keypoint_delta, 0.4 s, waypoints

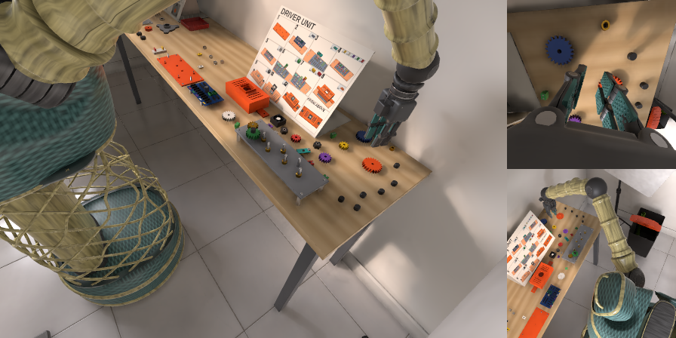R 416 494 584, 3 100 0, 25 0 -97, 28. Base. Camera 568, 5 75 66, 100 -7 0

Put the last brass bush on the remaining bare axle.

R567526505486500504518500508 B500500500
